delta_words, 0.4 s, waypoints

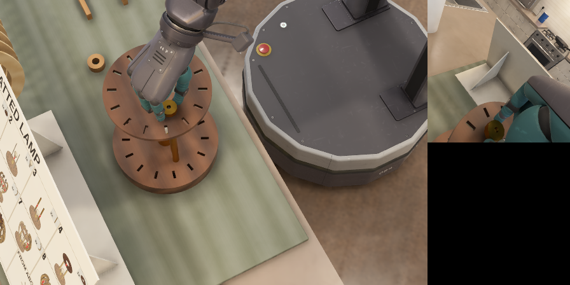R -76 990 500, 4 100 -1, -69 3 -72, 7, tips 15 29 122, 15 68 123, 6 34 81, -8 30 74, -18 32 64. Base. Camera 2163, -1 91 41, 100 1 0

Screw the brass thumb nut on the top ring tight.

R right 1 tipaway 0 close 6t484505500i516495499m500500499r500499499l500500499 B500500500
